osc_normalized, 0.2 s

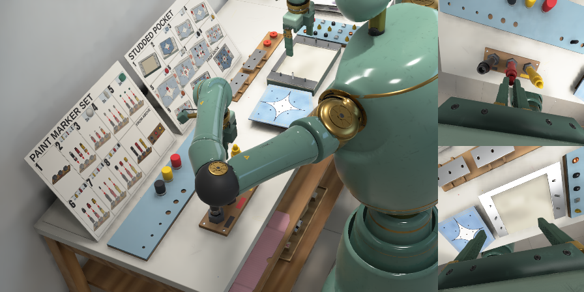R 466 -242 144, 0 0 -100, 0 -100 0, 110. L 364 312 174, 0 1 -100, 17 -99 -1, 11. Base. Camera -441 1212 1379, 48 -54 -69, -81 -58 -11

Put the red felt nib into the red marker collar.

[0.000, 0.000, 0.000, 0.000, 0.000, 0.000, -1.00, 0.004, 0.000, -0.014, 0.000, 0.000, 0.000, 1.00, 0.000, 0.000, 0.000]
